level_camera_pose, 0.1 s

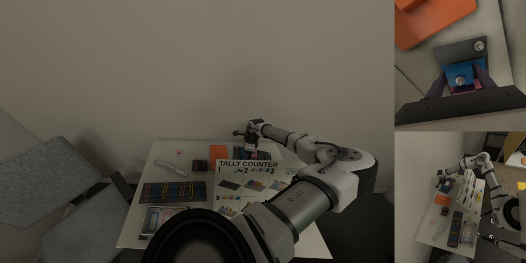R 285 654 467, 0 100 -1, 25 0 97, 67. Base. Camera 693, 0 71 71, 100 0 0
R571663367500600499525500597067 B500500500

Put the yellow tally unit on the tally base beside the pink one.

R571655367500600499525501597067
